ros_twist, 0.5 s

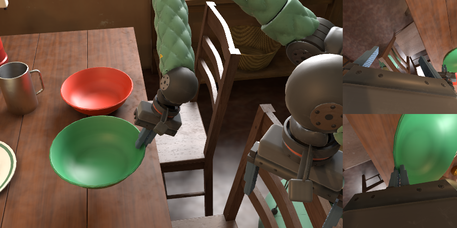R 648 -475 127, 31 -34 -89, 59 -66 46, 4. L 802 -61 370, 0 0 -100, 0 -100 0, 110. Camera 1177 -12 833, -62 -43 -65, -58 81 1

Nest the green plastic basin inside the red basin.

right_twist: {linear: {x: -0.041, y: -0.042, z: 0.062}, angular: {x: 0.00, y: 0.00, z: 0.00}}
right_gripper: {position: 0.000}
left_twist: {linear: {x: 0.000, y: 0.000, z: 0.000}, angular: {x: 0.00, y: 0.00, z: 0.00}}
left_gripper: {position: 0.110}
